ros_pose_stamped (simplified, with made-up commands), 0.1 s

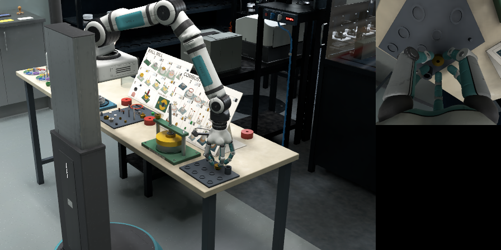R 270 -519 898, 0 0 -100, 99 -14 0, 43, tips 0 -29 147, 28 -9 147, 17 24 146, -17 24 146, -28 -9 147. Base. Camera -989 -1888 1855, 58 72 -40, 78 -62 1
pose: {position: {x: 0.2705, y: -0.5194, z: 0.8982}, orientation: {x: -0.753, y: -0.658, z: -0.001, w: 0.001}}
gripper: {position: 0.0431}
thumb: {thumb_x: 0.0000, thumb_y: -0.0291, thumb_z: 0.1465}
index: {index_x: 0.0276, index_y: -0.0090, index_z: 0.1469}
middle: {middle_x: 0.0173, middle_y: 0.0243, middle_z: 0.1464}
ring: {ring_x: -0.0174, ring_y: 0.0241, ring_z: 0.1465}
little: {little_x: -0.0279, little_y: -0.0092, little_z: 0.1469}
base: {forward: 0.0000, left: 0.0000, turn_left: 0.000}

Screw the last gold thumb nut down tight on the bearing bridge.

pose: {position: {x: 0.2707, y: -0.5198, z: 0.8813}, orientation: {x: -0.753, y: -0.658, z: -0.001, w: -0.002}}
gripper: {position: 0.0251}
thumb: {thumb_x: 0.0000, thumb_y: -0.0201, thumb_z: 0.1465}
index: {index_x: 0.0194, index_y: -0.0065, index_z: 0.1469}
middle: {middle_x: 0.0118, middle_y: 0.0156, middle_z: 0.1464}
ring: {ring_x: -0.0113, ring_y: 0.0155, ring_z: 0.1465}
little: {little_x: -0.0198, little_y: -0.0067, little_z: 0.1469}
base: {forward: 0.0000, left: 0.0002, turn_left: 0.000}
